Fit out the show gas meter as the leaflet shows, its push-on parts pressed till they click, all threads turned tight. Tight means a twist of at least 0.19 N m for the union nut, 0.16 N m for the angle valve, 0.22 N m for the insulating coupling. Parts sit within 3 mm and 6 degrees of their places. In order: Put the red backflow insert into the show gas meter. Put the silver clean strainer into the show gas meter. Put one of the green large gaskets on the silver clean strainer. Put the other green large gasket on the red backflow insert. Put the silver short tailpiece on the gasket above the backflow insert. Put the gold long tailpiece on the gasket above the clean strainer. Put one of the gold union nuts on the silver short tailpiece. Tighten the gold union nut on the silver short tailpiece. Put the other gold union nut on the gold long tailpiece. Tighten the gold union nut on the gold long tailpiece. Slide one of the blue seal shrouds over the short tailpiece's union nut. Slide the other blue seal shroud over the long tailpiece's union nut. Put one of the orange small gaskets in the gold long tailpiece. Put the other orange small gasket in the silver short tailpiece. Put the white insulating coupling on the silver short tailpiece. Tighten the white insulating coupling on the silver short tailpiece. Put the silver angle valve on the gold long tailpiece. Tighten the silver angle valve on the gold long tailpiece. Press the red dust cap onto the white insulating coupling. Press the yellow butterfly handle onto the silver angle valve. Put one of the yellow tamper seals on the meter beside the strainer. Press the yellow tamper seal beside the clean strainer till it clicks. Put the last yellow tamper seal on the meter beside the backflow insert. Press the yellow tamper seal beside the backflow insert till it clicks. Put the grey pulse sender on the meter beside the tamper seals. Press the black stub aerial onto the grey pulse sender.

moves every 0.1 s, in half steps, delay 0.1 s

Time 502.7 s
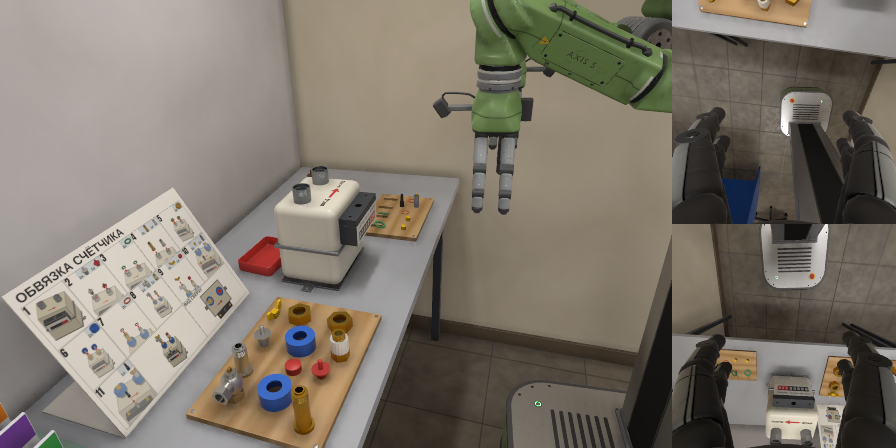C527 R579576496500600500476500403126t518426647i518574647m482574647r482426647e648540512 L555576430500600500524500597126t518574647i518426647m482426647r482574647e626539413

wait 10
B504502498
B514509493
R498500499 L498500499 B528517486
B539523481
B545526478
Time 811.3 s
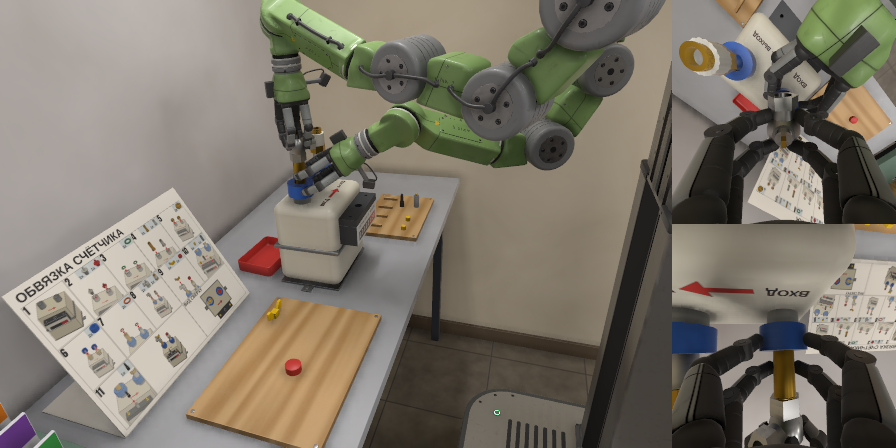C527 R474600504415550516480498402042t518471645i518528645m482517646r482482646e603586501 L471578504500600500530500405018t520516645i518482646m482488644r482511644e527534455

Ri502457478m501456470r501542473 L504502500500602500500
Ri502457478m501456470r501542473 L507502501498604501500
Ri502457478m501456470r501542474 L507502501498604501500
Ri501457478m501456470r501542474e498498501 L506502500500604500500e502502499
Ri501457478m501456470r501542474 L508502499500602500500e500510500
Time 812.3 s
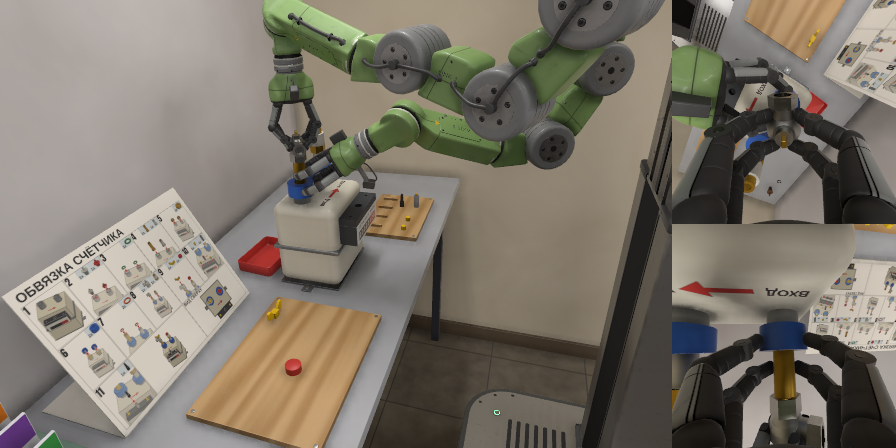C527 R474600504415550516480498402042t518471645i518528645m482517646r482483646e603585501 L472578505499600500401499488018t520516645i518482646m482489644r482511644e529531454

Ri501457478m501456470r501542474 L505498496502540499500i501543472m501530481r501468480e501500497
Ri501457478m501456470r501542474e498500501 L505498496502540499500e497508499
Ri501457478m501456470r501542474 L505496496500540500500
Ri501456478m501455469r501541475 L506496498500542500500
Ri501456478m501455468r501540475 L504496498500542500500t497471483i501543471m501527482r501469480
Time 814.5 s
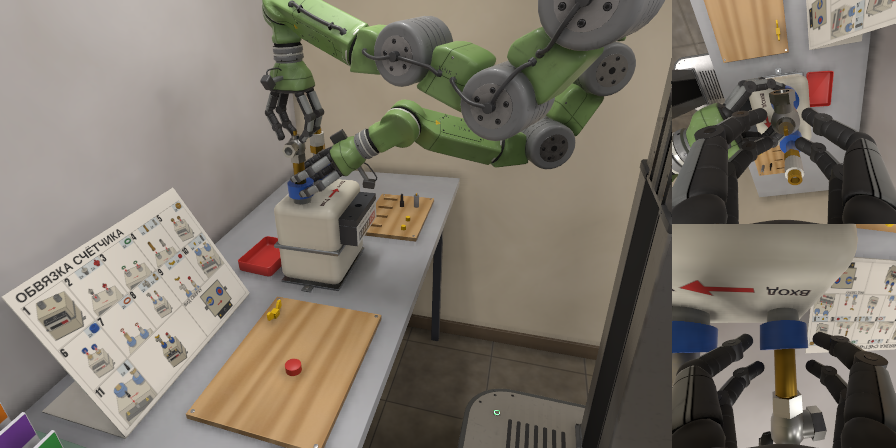C527 R475599504415549516480498402069t518457646i518542646m482537646r482465646e604585501 L472571504499600500413499549041t520529646i518472647m482476645r482525646e529527454

R557472492t500504500i500496500 L504456472
R563476500498500496500t500505500i500495500m500494500r500505500 L503486449r500500501
R563490517496502491500t500509500i500491500m500490500 L502516426
R562504535495504483500t500510500i500489500m500495500 L500540411
R561514548492504475500t500505500i500495500m500495500r500505500 L499554408
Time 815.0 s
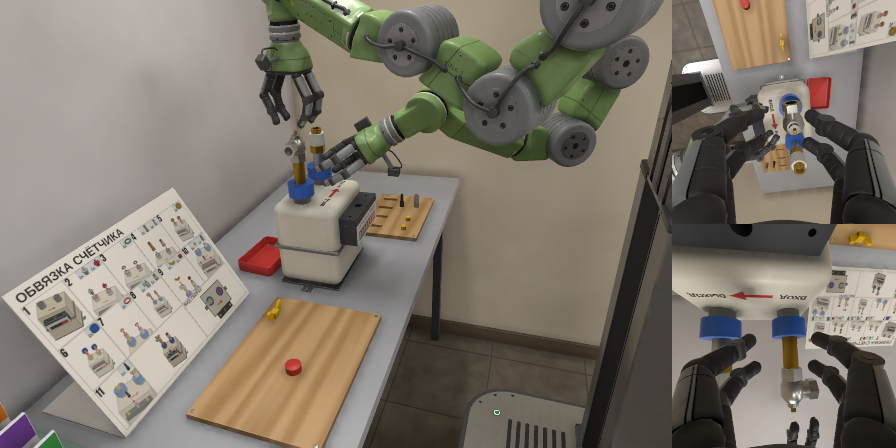C527 R490594505416552516480497402058t518463646i518537647m482535647r482465646e615585503 L473563494499600500413499549044t519530646i518470647m482470646r482531647e531524448

R560520555490504470500t500504500i500495500m500497500r500505500 L499562409
R557524559490506465500t500503499i500495499m500493499r500506499 L501568413
R555524560490506465500t500513497i500481495m500481495r500517496 L502572415
R555526560490506465500t500502500i500496500m500496500r500504500 L501572418
R553528560491506463500t500498501i500504501m500504501r500497501 L501574419
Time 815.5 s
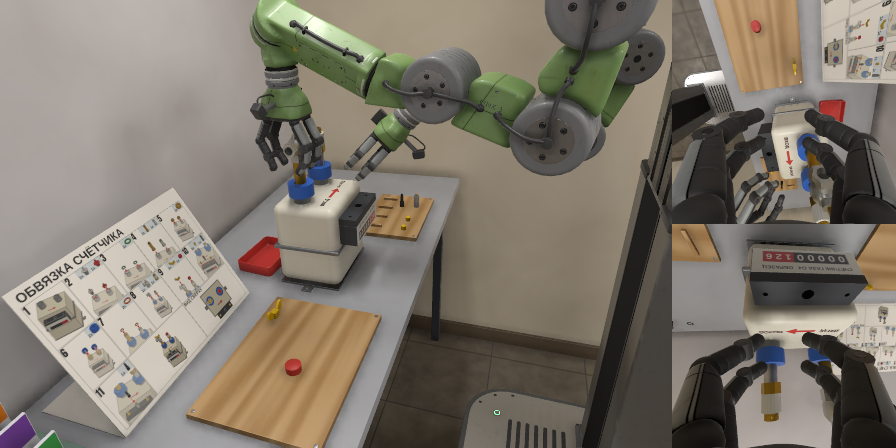C527 R506600519433573513475495403036t518473645i518525645m482525645r482474645e619582502 L472580470499600501413499549044t519530646i518470647m482470646r482531647e537539433

R551530561491506463500 L501576424
R549532562492506464500t500497501 L502580426
R549534562492506464500 L500580426
R549534562492506464500 L501582430
R549534562492504464500 L502584432
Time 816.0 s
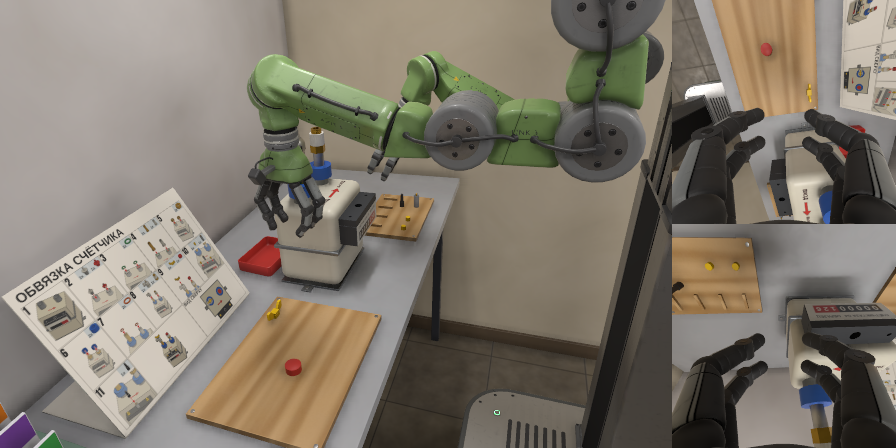C527 R520608535461592508469496405041t518471647i518528646m482528646r482472646e611579503 L472601450500600500413499549044t519530646i518470647m482470646r482531647e543552423

R547536563492504464500 L501586435
R546538563491504463500 L500588437498502501500
R545540562493504462500 L502590441
R544540560494504464500 L502592447500500500500
R543544556494502470500 L502592458
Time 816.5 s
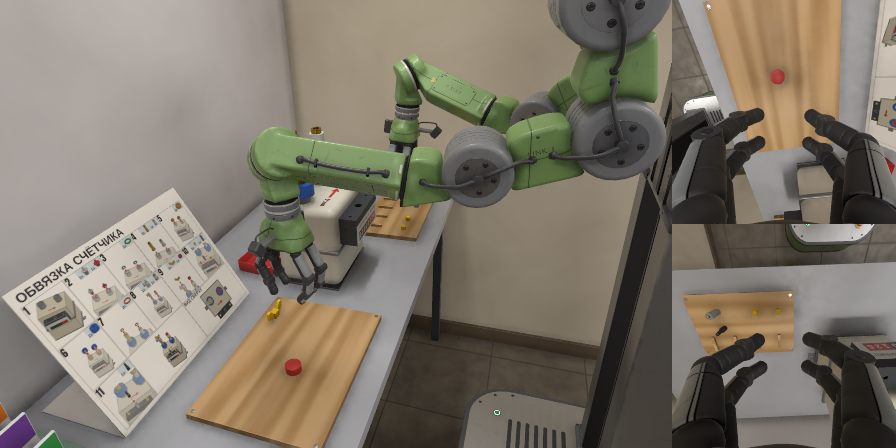C527 R533619552493600501465498406042t518471647i518529646m482528646r482471646e601574510 L472626432500600500413500550044t519530646i518470647m482470646r482531647e547564416

R540544550496502480500 L500586470
R532542536499502487500 L501570480
R522538521 L502552490
R512528508502500499500 L503532497
hold
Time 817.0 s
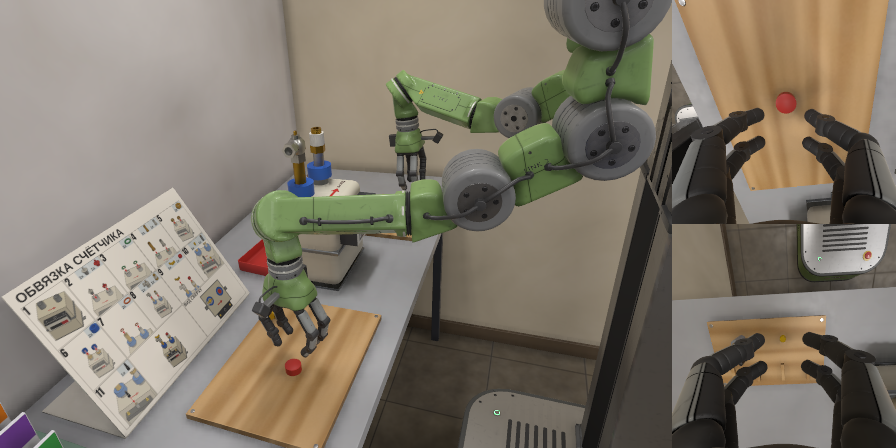C527 R542631563510599497463501407042t518471647i518529646m482528646r482471646e596574516 L472647425501600500413501550044t519530646i518470647m482470646r482531647e547571414

hold
hold
hold
R500500500
hold
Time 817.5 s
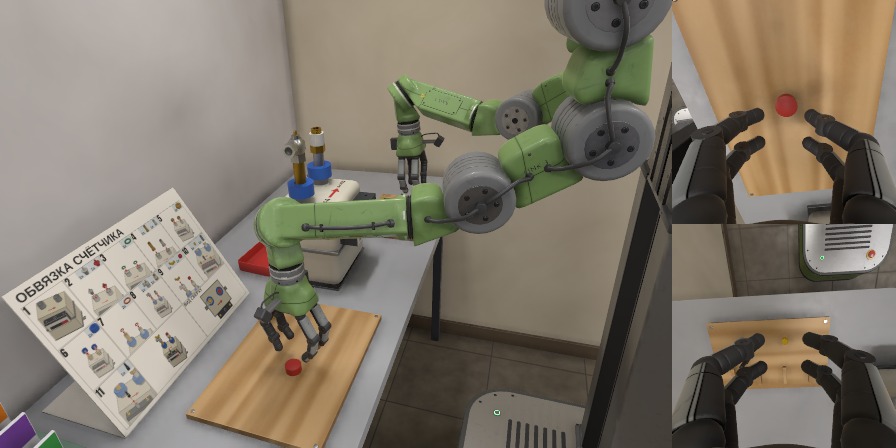C527 R543632564510600498464502407042t518471647i518529646m482528646r482471646e596574516 L472649425500600500413500550044t519530646i518470647m482470646r482531647e547572414

L500500500
hold
hold
hold
L500518500
L498534501
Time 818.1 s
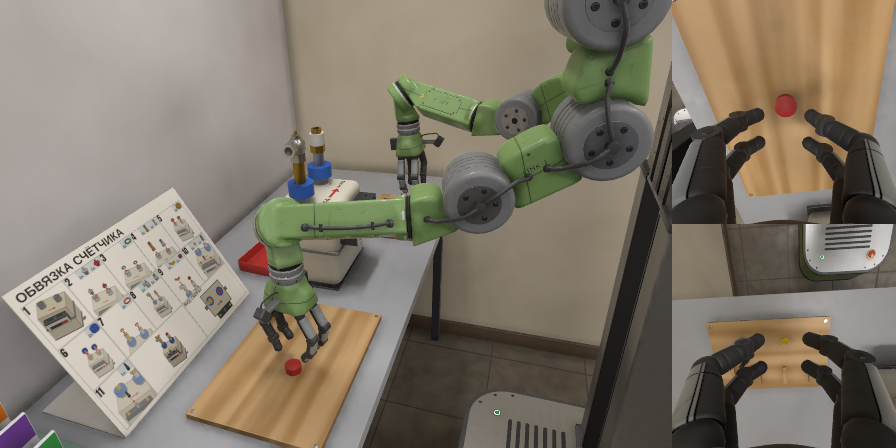C527 R543633564510600498464502407042t518471647i518529646m482528646r482471646e596575516 L472649425500600500413500550044t519530646i518470647m482470646r482531647e547572414

L500534500
L500526500t500498501i500503500m500502501r500497500
L502518499t500493501i500508500m500508501r500491500
L502512499t500489500i500512500m500512500r500487500
Lt500487500i500512500m500513500r500487500
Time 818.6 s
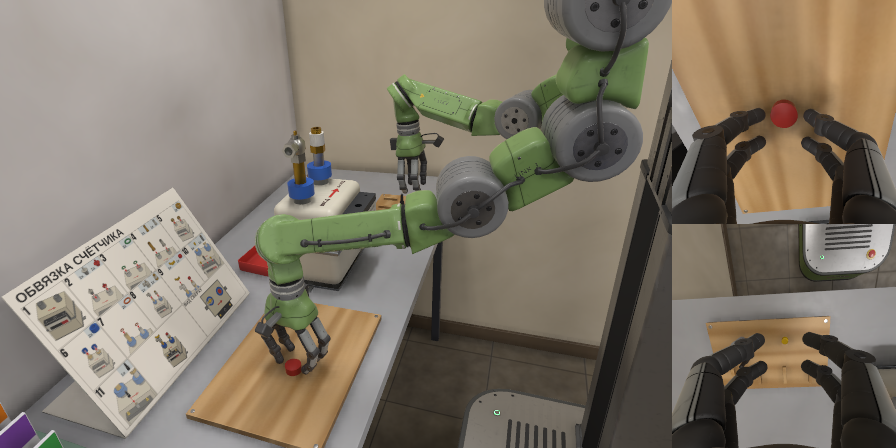C527 R543633564510600498464502407042t518471647i518529646m482528646r482471646e596575516 L471657425500600500413500550039t519528647i518472647m482472647r482528647e545573414

Lt500495499i500505499m500506499r500494499
L502500499t500488495i500518493m500516493r500485493
Lt500480490i500531485m500526486r500475486
Lt500475488i500535482m500528484r500472484
Lt500476489m500518490r500482490
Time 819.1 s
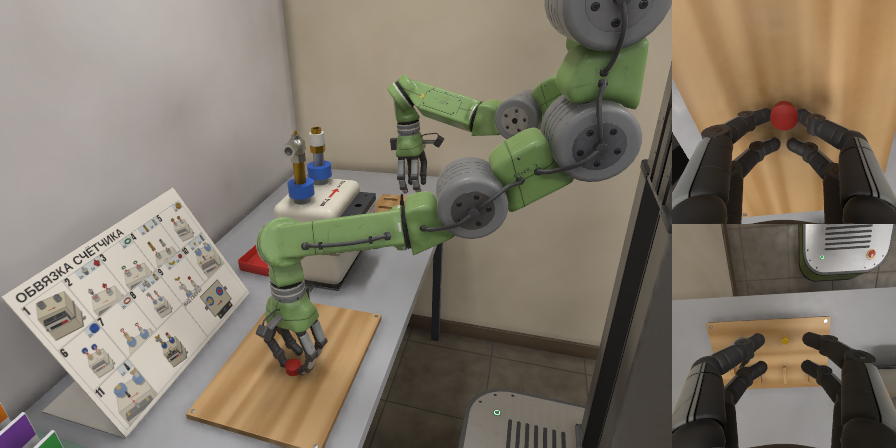C527 R543633564510600498464502407042t518471647i518529646m482528646r482471646e596575516 L471658425500600500413500550025t519520646i518479646m482493641r482507641e545574414

Lt499475489i500536482m500518491r500481491
Lr500482491
hold
hold
L502478499
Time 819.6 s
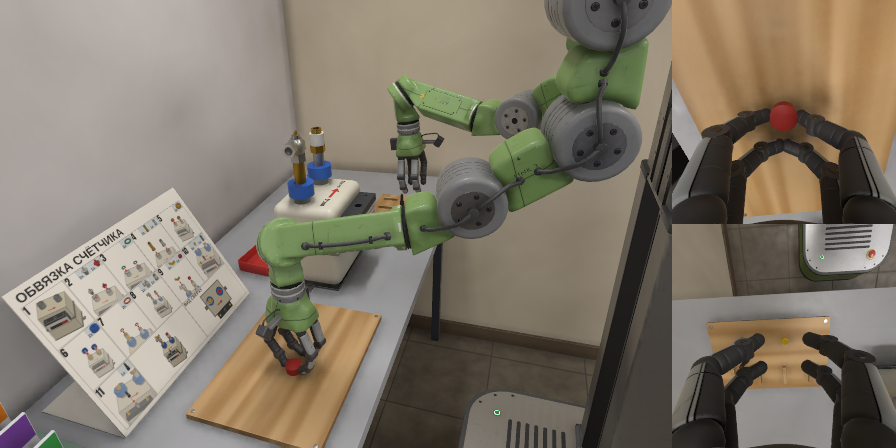C527 R543633564510600498464502407042t518471647i518529646m482528646r482471646e596575516 L471658425500600500413500550024t518519646i518479646m482495641r482505641e545574414

L503454503
L508430514
L514414529
L518408544
L521410556
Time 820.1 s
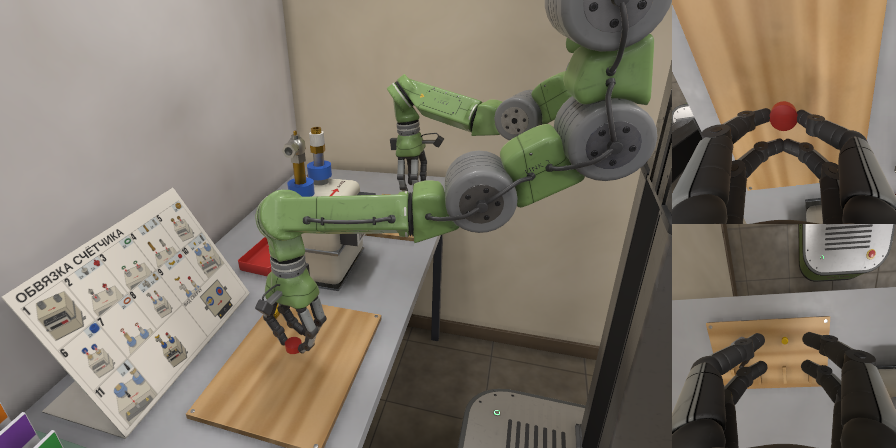C527 R543633564510600498464502407042t518471647i518529646m482528646r482471646e596575516 L473644428499600500413499550024t518519646i518479646m482495641r482505641e548571415

L524414564
L526418569
L526422574t501475489i499537482
L527424575
L528428577i499537481
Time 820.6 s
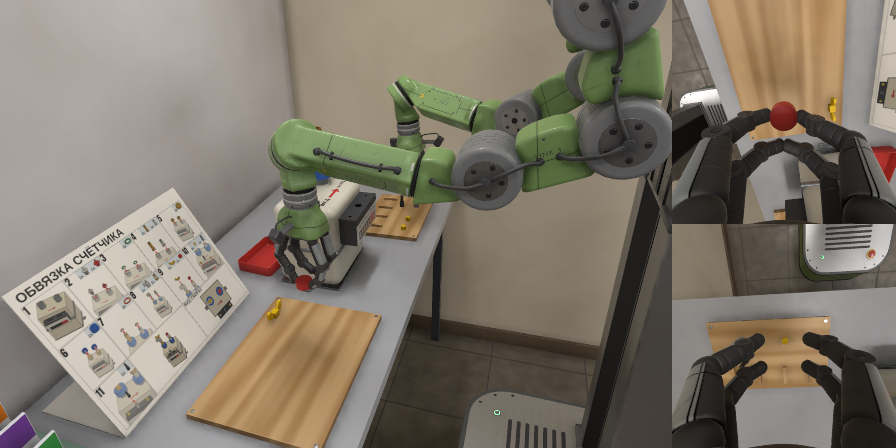C527 R543633564510600498464502407042t518471647i518529646m482528646r482471646e596574516 L479621446499600500413499550024t518519646i518479646m482495641r482505641e552564419

L527430582
L528432584
L526432584
Re498502501 L526434584e484456541
Re500492500 L524436585e490474524
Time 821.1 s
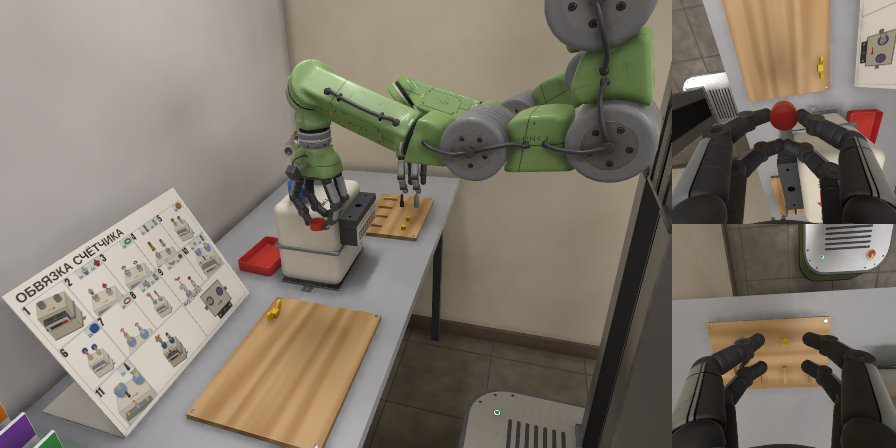C527 R543633564510600498464502407042t518471647i518529646m482528646r482471646e596575516 L486602468500600500413500550024t519519646i518479646m482495641r482505641e550556428

L525440587i499537482
L521442589i499537482
L520442589i499537481
L518444590i499537481
L517446593i499537481
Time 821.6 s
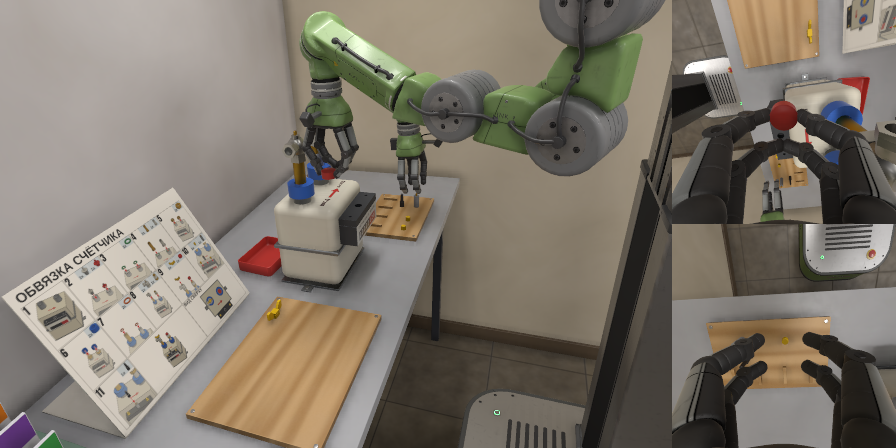C527 R543633564510600498464502407042t518471647i518529646m482528646r482471646e596574516 L491586492500600499413500550024t519519646i518479646m482495641r482505641e545545441

L514448592i499537481
L507450595i499537481
L500454595i499537481
Re498502501 L489462595i499537481e472440574
R501498497 L479470591i499537481
